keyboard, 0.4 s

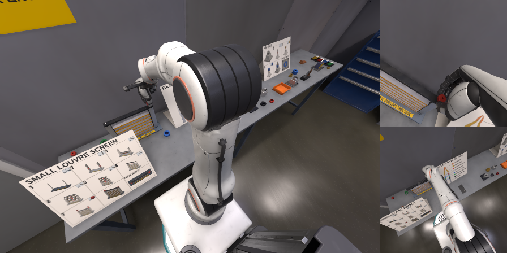R -240 537 600, -1 100 0, -54 0 84, 18, tips 22 47 176, 34 85 178, 9 87 178, -14 62 79, -31 60 72. Base. Head -34 52. Camera 778, 0 79 62, 100 0 0

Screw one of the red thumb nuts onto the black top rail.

> a1 f1 s1 e13 x15
